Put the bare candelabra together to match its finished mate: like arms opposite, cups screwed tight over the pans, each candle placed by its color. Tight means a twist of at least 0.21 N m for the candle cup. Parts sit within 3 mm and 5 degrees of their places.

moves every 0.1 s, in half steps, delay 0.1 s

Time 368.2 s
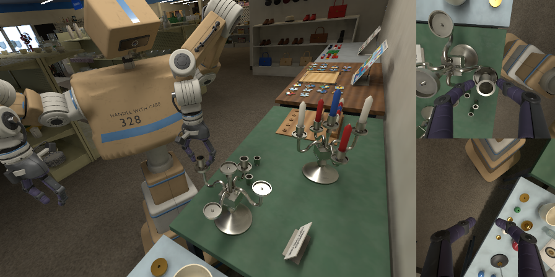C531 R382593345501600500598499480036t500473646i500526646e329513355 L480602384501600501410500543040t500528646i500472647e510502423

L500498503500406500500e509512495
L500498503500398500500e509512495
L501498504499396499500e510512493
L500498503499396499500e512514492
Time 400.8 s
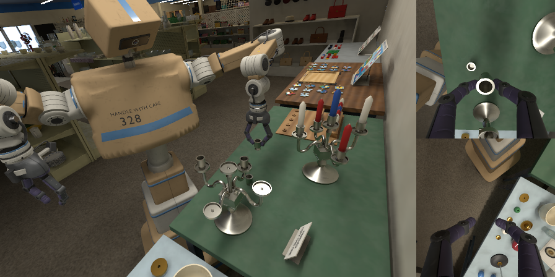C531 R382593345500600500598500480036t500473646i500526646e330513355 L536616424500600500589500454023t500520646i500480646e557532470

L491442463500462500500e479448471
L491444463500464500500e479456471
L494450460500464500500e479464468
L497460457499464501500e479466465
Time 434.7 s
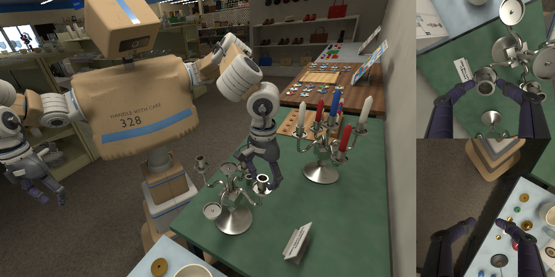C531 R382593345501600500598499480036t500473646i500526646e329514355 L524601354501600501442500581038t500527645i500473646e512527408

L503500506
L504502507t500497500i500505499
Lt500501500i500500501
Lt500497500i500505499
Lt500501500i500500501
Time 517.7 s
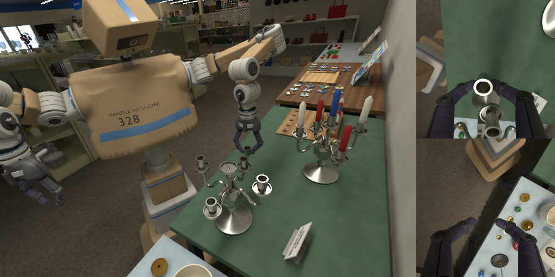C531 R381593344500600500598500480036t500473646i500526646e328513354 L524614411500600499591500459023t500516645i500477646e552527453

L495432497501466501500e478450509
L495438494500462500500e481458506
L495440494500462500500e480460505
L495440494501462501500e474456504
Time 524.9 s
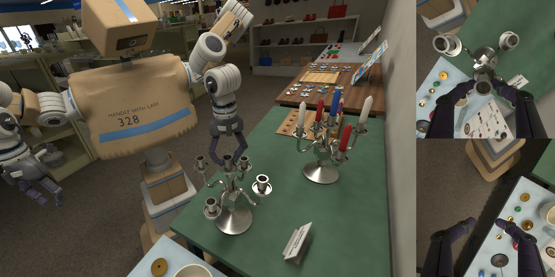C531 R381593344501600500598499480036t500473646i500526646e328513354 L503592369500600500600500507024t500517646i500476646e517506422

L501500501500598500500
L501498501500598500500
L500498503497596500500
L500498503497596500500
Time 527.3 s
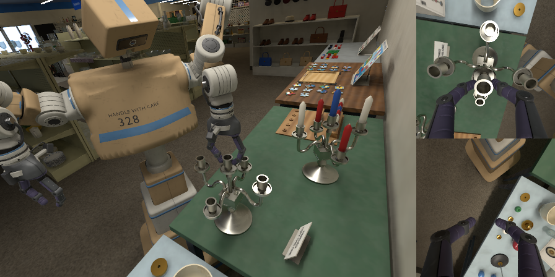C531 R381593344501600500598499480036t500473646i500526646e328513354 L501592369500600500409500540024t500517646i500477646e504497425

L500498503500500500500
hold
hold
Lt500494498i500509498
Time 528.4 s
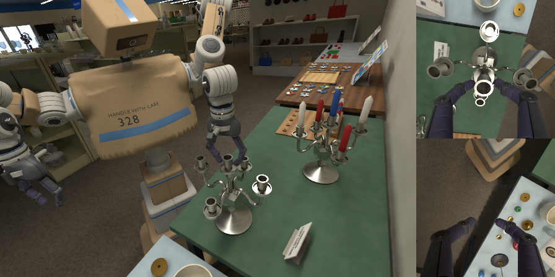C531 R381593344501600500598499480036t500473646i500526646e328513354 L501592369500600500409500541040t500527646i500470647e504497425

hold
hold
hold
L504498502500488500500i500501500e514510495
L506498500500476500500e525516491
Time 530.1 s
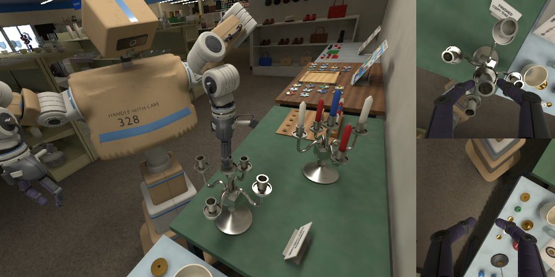C531 R381593344501600500598499480036t500473646i500526646e328513354 L503592369500600500494500400039t500528646i500472647e519510421

L500498503500386500500e500506494
L500498503500390500500e499502496
L500498503500390500500e497500497
L501498504500388500500e497502497
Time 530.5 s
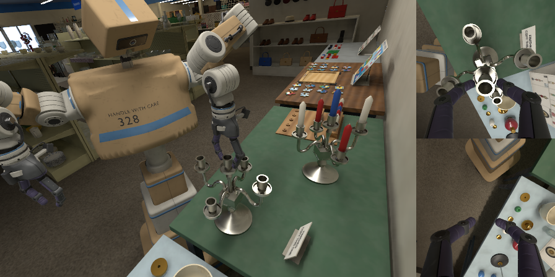C531 R381593344501600500598499480036t500473646i500526646e328513354 L503592369500600500568500427039t500528646i500472647e519510421

L501498504500386500500e500504497
L500498503499386501500e497502497
L500498503499388501500e497502497
L501498504501388501500e496502498
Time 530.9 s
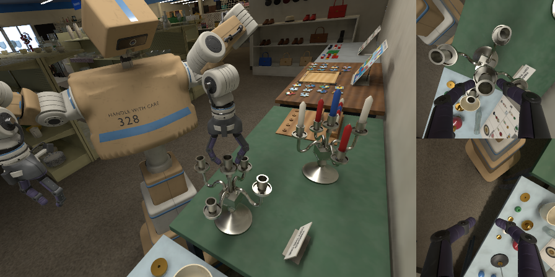C531 R381593344501600500598499480036t500473646i500526646e328513354 L503592369500600499600500499039t500528646i500472647e519510421

L501498504501388501500e495500497
L500498503500388500500e497502497
L500498503500386500500e499502496
L501498504500388500500e502506496
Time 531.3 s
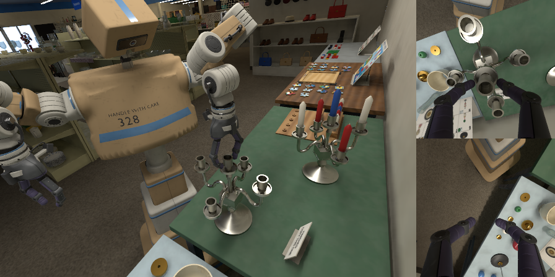C531 R381593344501600500598499480036t500473646i500526646e328513354 L502592369500600500570500572039t500528646i500472647e519510421

L503498503500386500500e499502499
L501498504500392500500e500504497
L500498503500410500500e502508496
L500498503499434501500e502506496
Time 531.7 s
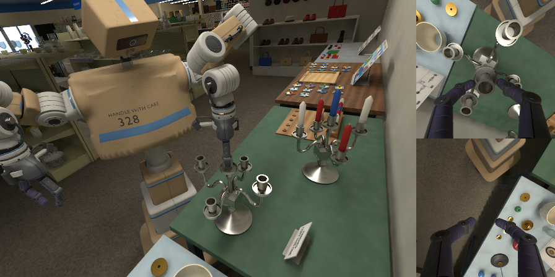C531 R381593344501600500598499480036t500473646i500526646e328513354 L502592369500600500498500600039t500528646i500472647e519510420

L501498504500464500500
hold
hold
hold
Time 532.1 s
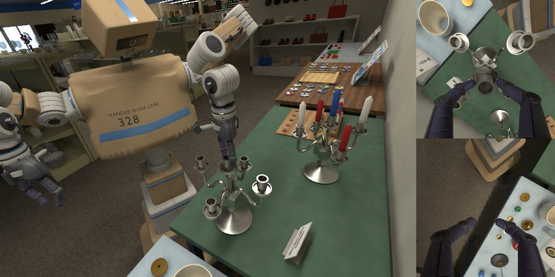C531 R381593344501600500598499480036t500473646i500526646e328513354 L502592369500600500476500597039t500528646i500472647e519511420

Lt500495500i500505500
hold
Lt500495500i500505500
Lt500495500i500505500
Lt500495500i500505500
Lt500495500i500505500
Lt500498499i500504499
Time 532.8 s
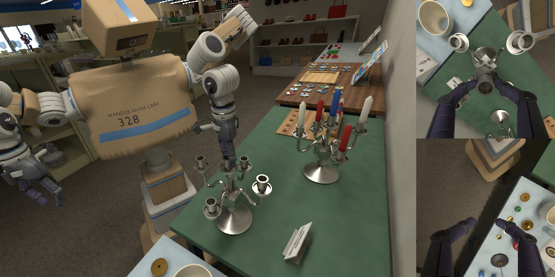C531 R381593344501600500598499480036t500473646i500526646e328513354 L502592369500600500476500597026t500521647i500478647e519511420

Lt500494498i500510497
Lt500491496i500515494
Lt500490496i500515494
Lt500489496i500516494
hold
Li500515495
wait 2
L500498503499510501500
L500498503499528501500
L501498504500552500500
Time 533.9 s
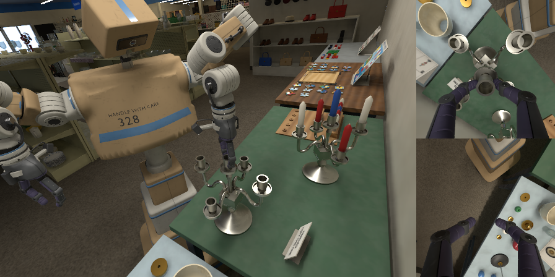C531 R381593344501600500598499480036t500473646i500526646e328513354 L502592369500600500481500598024t500520646i500480646e520511420

L500500503499576499500
L500500503499592499500
L501500504500596500500
L501500504500596500500
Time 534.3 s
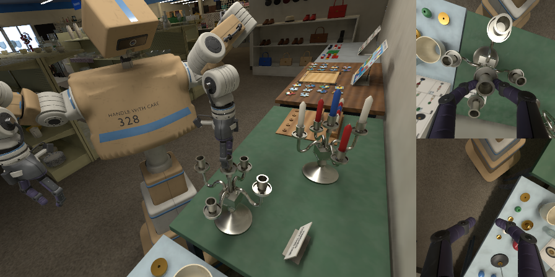C531 R381593344501600500598499480036t500473646i500526646e328513354 L502593369500600499535500594024t500520646i500480646e519509421

L501500504500598500500
L501500504500598500500
L500498503500596500500
L501500504500596500500
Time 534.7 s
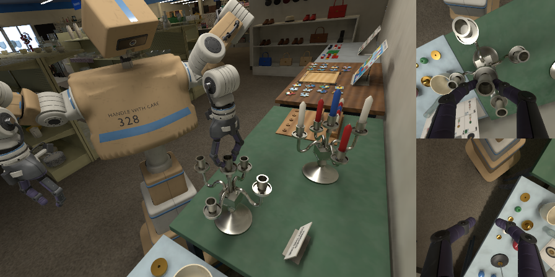C531 R381593344501600500598499480036t500473646i500526646e328513354 L502593369500600500587500550024t500520646i500480646e517507422

L501500504500596500500
L501498504500596500500
L501498504500596500500
L501500504499594499500
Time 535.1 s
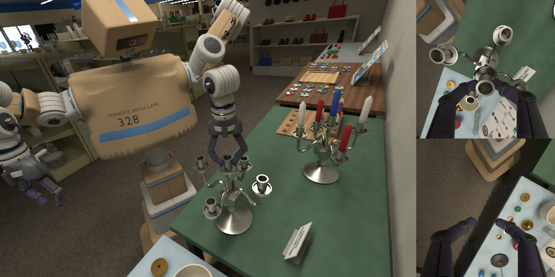C531 R380593344501600500598499480036t500473646i500526646e328513354 L503593369500600500599500483024t500520646i500480646e514504423

L501500504499596499500
L501498504500598500500
L501498504500596500500
L501500504500596500500
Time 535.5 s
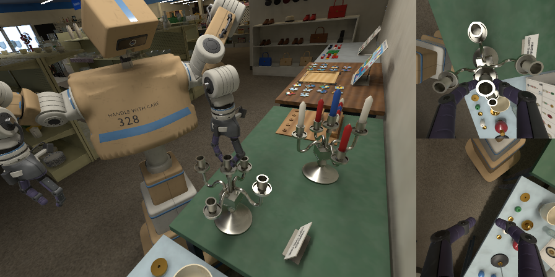C531 R381593344501600500598499480036t500473646i500526646e328513354 L502593369500600500565500424024t500520646i500480646e512502424

L501500504499594501500
L501498504500598500500
L501498504500598500500
L501500504500598500500
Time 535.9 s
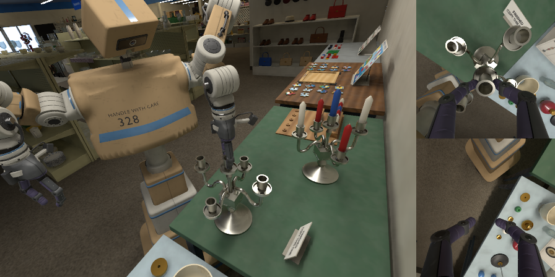C531 R381593344501600500598499480036t500473646i500526646e328513354 L502593369500600500503500400024t500520646i500480646e509500424

L501500504499596501500
L503498503499596501500
L503498503499596499500
L501500504499596499500
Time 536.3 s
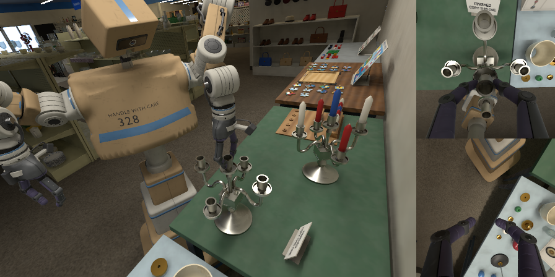C531 R381593344501600500598499480036t500473646i500526646e328513354 L502593368499600500438500421024t500520646i500480646e506498425

L503500503500596500500
L503498503500596500500
L503498503499596501500
L501500504499596501500
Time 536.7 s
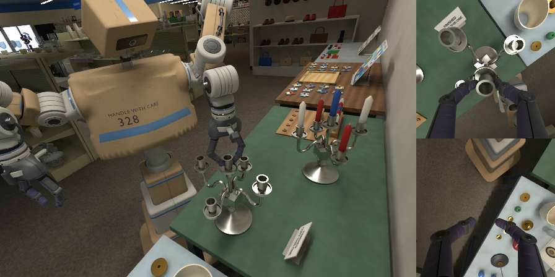C531 R381593344501600500598499480036t500473646i500526646e328513354 L502593369500600500402500479024t500520646i500480646e505498425

L503500503500594500500
L501498501500586500500
L500500503500568500500
L501500504500544500500
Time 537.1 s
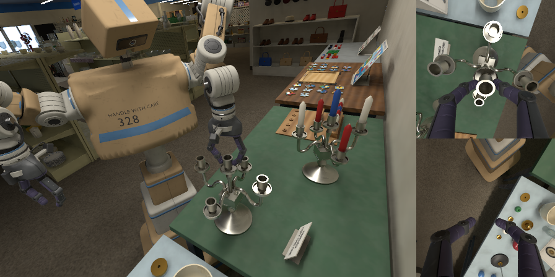C531 R381593344501600500598499480036t500473646i500526646e328513354 L502593369500600500409500541024t500520646i500480646e505498425

hold
L500498503500506500500
hold
hold
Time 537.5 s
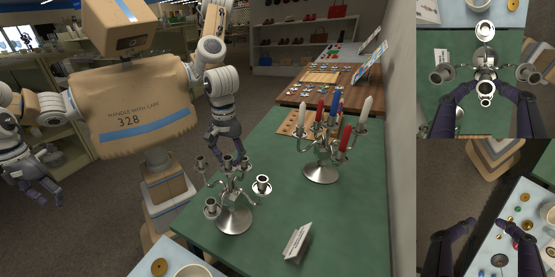C531 R381593344501600500598499480036t500473646i500526646e328513354 L502593369500600500415500553024t500520646i500480646e505498425

Lt500495499i500508498
Lt500499500i500501500
Lt500502500i500498500
Lt500504500i500496500
L503500503t500507500i500494500
Li500494500
Lt500503500i500496500
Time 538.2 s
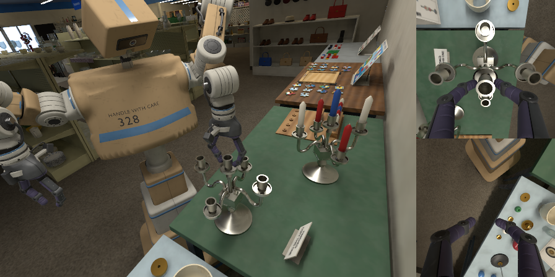C531 R381593344501600500598499480036t500473646i500526646e328513354 L502593369500600501415500553032t500525646i500476647e505498425

hold
hold
hold
L500496503500488500500
L500496503500476500500e514510495
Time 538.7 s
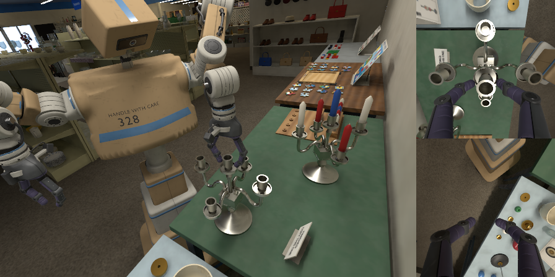C531 R381593344501600500598499480036t500473646i500526646e328513354 L502593369500600500415500553039t500528646i500472647e505498425

L500496503500462500500e526516493
L501498504500448500500e533522492
L500498503500424500500e542534487
L501498501500406500500e538538485
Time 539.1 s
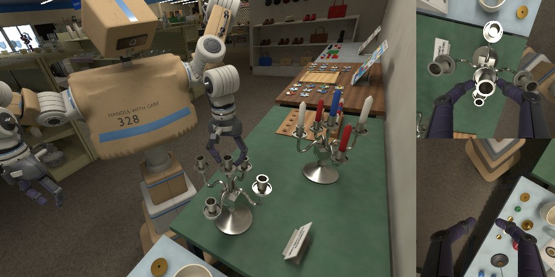C531 R381593344501600500598499480036t500473646i500526646e328513354 L502593369500600501404500530039t500528646i500472647e510500424

L501498504500396500500
L501498504500394500500
L500498503500392500500
L500498503501392499500
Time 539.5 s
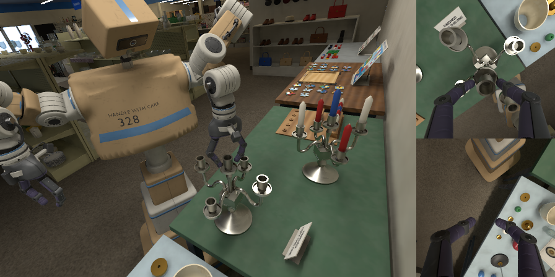C531 R381593344501600500598499480036t500473646i500526646e328513354 L502593369499600500408499460039t500528646i500472647e517506423

L500498503501392499500
L500498503500392500500e503512492
L501498504500394500500
L501498504500392500500e503508495
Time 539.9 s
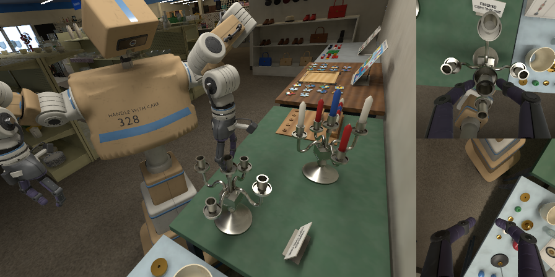C531 R381593344501600500598499480036t500473646i500526646e328513354 L502593368500600500463500407039t500528646i500472647e519509421

L501498504500392500500e500508494
L500498503500392500500e499504496
L500498503500392500500e499504496
L500498503500394500500e495498497
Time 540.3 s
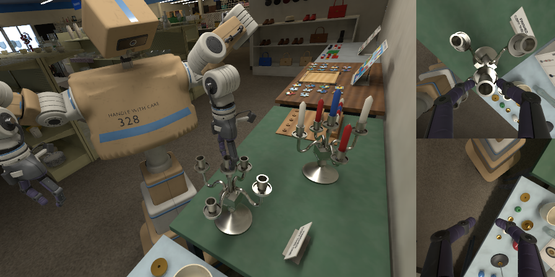C531 R381593344501600500598499480036t500473646i500526646e328513354 L503593369500600500538500408039t500528646i500472647e519511421

L501498504500392500500e497504497
L501498504500392500500e497502497
L501498504500392500500e497500497
L500498503500394500500e497502497
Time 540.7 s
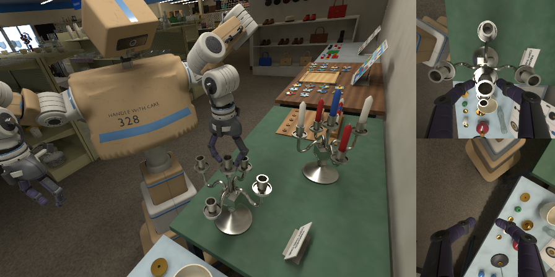C531 R380593344501600500598499480036t500473646i500526646e328513354 L503593369500600500592500461039t500528646i500472647e519511421

L500498503499392501500e499502499
L501498504499390501500e500504497
L501496504501392501500e499502499
L501498504501390501500e496502496
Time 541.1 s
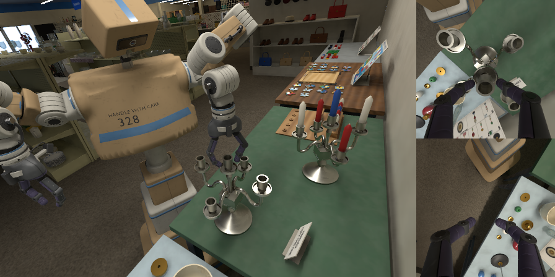C531 R381593344501600500598499480036t500473646i500526646e328513354 L503593369500600499594500535039t500528646i500472647e519510421

L500498503500392500500e497502497
L500498503500394500500e497502497
L500498503500394500500e500504497
L501498504500398500500e500504497
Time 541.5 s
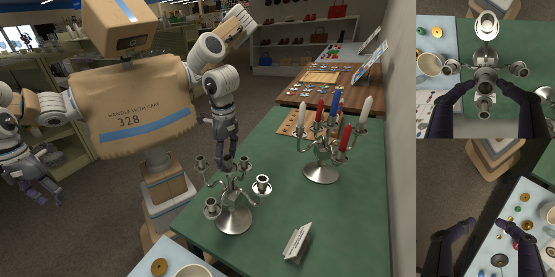C531 R381593344501600500598499480036t500473646i500526646e328513354 L502593369500600500541500591039t500528646i500472647e519511420

L501498504500412500500e499502499
L501498504500436500500e499502499
L500498503499464501500
hold
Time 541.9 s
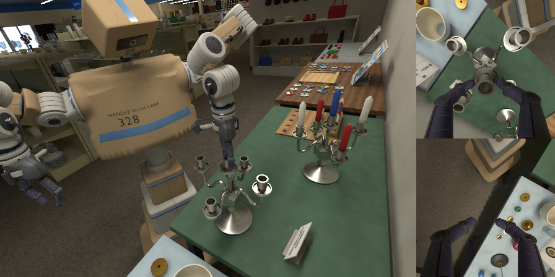C531 R381593344501600500598499480036t500473646i500526646e328513354 L502593369500600500481500598039t500528646i500472647e519511420

hold
Lt500495500i500506500
hold
Lt500495500
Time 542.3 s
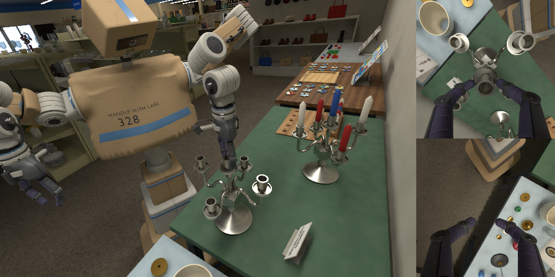C531 R381593344501600500598499480036t500473646i500526646e328513354 L502593369500600500476500597037t500527646i500473647e520511421

Lt500495500i500506500
Lt500495500i500506500
Lt500499500i500502500
Lt500496498i500507497
Lt500492497i500512495
Lt500490496i500516494
Li500514495
Lt500490497i500515495
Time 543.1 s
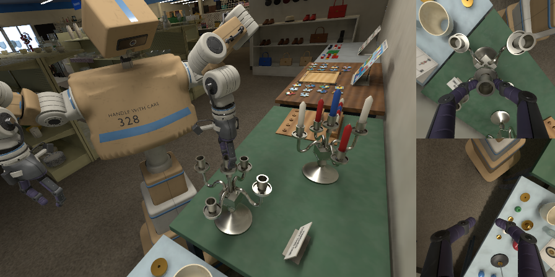C531 R381593344501600500598499480036t500473646i500526646e328513354 L502593369500600500476500597025t500521646i500480646e520511421

hold
hold
L501496504500510500500
L501498504500528500500
L501498504499554499500
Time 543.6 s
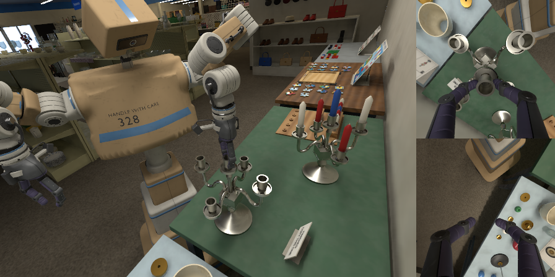C531 R381593344501600500598499480036t500473646i500526646e328513354 L502593369500600500481500598025t500521646i500480646e520511421

L501498504499576499500
L500500503500590500500
L501500504500596500500
L501500504500598500500
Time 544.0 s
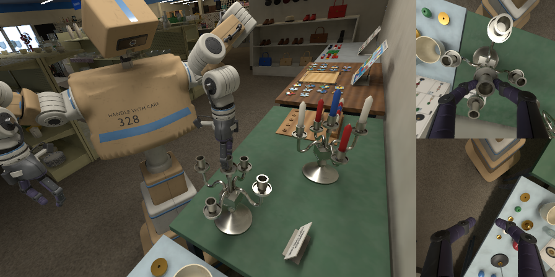C531 R381593344501600500598499480036t500473646i500526646e328513354 L502593369500600500535500594024t500521646i500480646e518509421

L501500504500596500500
L501500504500596500500
L501500504500596500500
L501498504500596500500
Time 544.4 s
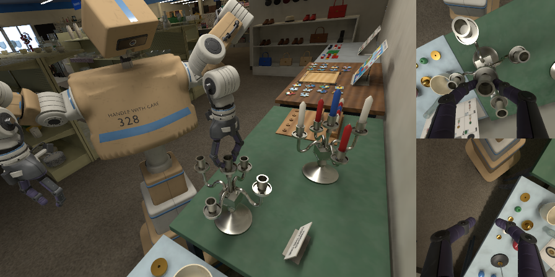C531 R381593344501600500598499480036t500473646i500526646e328513354 L502593369500600500587500550024t500521646i500480646e517507422

L501498504500596500500
L501500504500598500500
L501500504499596499500
L501498504497596500500
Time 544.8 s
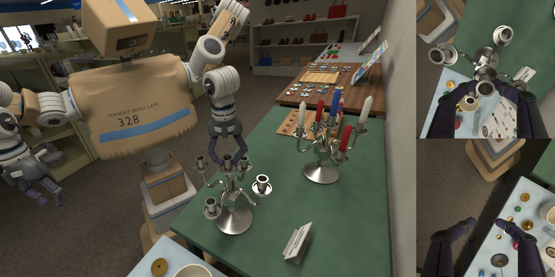C531 R381593344501600500598499480036t500473646i500526646e328513354 L503593369500600500599500483024t500521646i500480646e514504423

L501498504499596501500
L501500504500594500500
L501500504500594500500
L501498504500596500500
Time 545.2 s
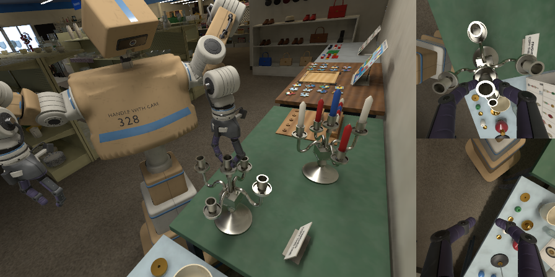C531 R381593344501600500598499480036t500473646i500526646e328513354 L503593369499600500565500424024t500521646i500480646e512502424

L501498504500594500500
L501500504499598499500
L500500503499596499500
L501498504500596500500
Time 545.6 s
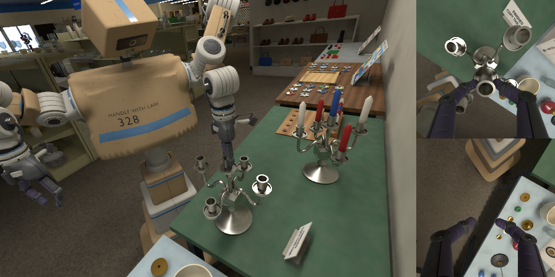C531 R381593344501600500598499480036t500473646i500526646e328513354 L502593369500600500502500400024t500521646i500480646e509500424

L501498504500594500500
L501500504499596501500
L501500504499596501500
L501498504500596500500
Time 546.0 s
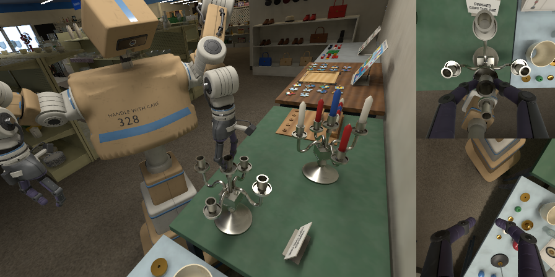C531 R381593344501600500598499480036t500473646i500526646e328513354 L502593369500600500439500421024t500521646i500480646e505498425

L500498503500596500500
L500500503500596500500
L501500504500598500500
L501498504500596500500
